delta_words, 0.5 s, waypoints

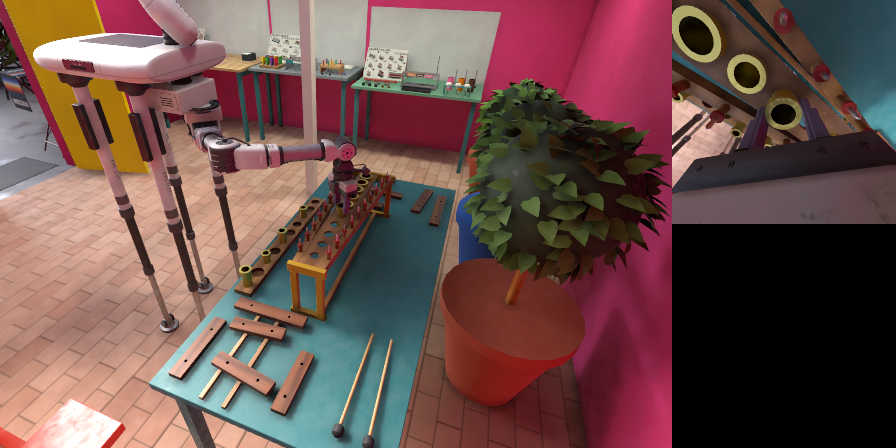R 28 690 1077, -1 100 0, 56 1 -83, 44. Base. Camera 933, 1 58 82, 100 -1 0

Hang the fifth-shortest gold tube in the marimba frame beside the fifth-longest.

R down 22 tipright 1 close 13 B500500500
